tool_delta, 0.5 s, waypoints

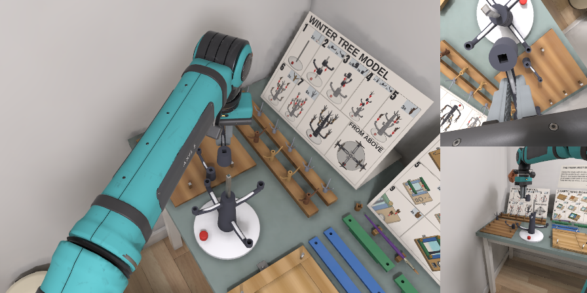R 7 671 500, 1 100 0, -100 1 -4, 9. Base. Camera 925, 0 81 58, 100 0 0

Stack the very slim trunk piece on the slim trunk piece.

R542489476498500448491 B500500500
